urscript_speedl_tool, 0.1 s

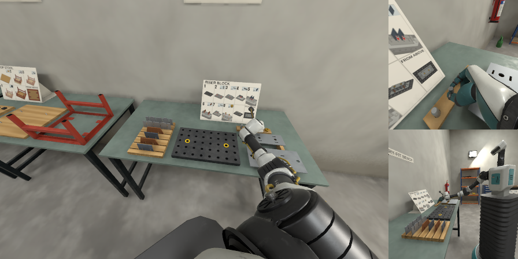R 410 609 688, -13 76 64, 98 0 20, 3, tips 15 35 124, 16 61 125, 6 45 63, -10 42 56, -22 42 51. Base. Head -32 42. Camera 636, 1 68 73, 100 -1 0

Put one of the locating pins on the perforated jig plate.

speedl(in_tool([0.115, -0.040, -0.136, 0.06, 0.00, -0.06]), a=5)
rq_move(255)
set_thumb([0.000, 0.000, 0.000])
set_index([0.000, 0.000, 0.000])
set_middle([0.000, 0.000, 0.000])
set_ring([0.004, 0.017, -0.008])
set_little([0.000, 0.000, 0.000])
set_base([0.000, 0.000, 0.00])
set_head([0.00, 0.00])
